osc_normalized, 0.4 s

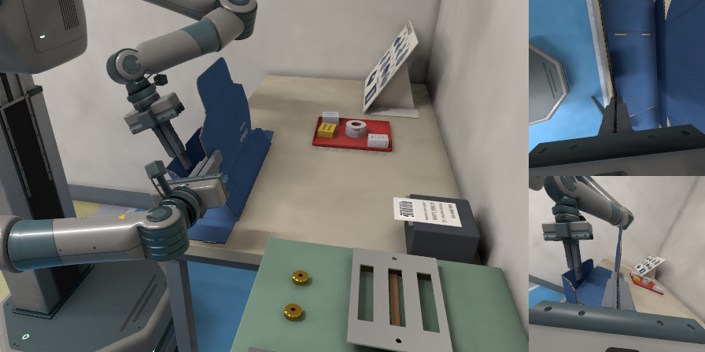R 534 -153 900, 0 100 1, 97 0 25, 3. L 420 -51 819, 43 0 -90, 90 1 43, 3. Base. Camera 806 -909 1313, -19 85 -50, 98 21 -1

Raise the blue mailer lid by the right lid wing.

[0.199, 0.002, 0.064, 0.011, 0.329, 0.005, 1.00, 0.000, 0.000, 0.000, 0.000, 0.000, 0.000, 1.00, 0.000, 0.000, 0.000]
